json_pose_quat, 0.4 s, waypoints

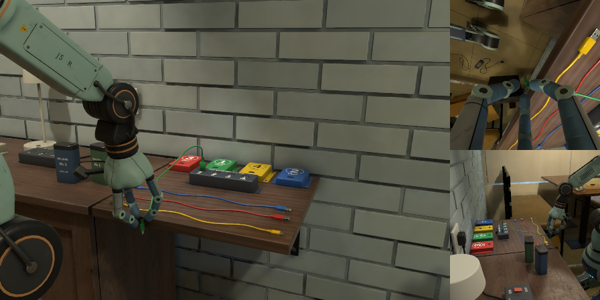R 261 -72 817, 23 -6 -97, 94 -24 24, 19, tips 0 -18 147, 15 9 147, -15 8 147. Base. Camera -418 -411 1159, 94 22 -26, 23 -97 1
{"arm": {"position": [0.261, -0.072, 0.817], "rotation": [0.094, 0.782, 0.611, 0.074], "gripper": 0.019, "thumb": [0.000, -0.018, 0.147], "index": [0.015, 0.009, 0.147], "middle": [-0.015, 0.008, 0.147]}, "base": [0.000, 0.000, 0.000]}

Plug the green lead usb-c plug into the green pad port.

{"arm": {"position": [0.266, -0.071, 0.799], "middle": [-0.015, 0.009, 0.147]}}
